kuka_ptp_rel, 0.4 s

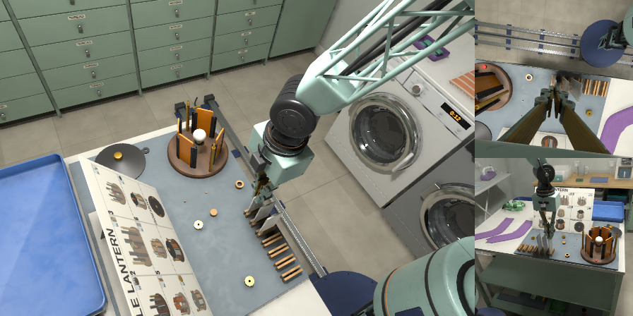R joints 55 31 126 0 23 -54, 376 -487 962, 0 0 -100, 0 100 0, 3. Torso joints 155. Camera 712 -229 1686, -38 -43 -82, -87 48 15

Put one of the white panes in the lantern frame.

PTP_REL {A1 0.01, A2 -0.52, A3 -0.08, A4 0.00, A5 0.58, A6 -0.01}
GRIP(0.0)
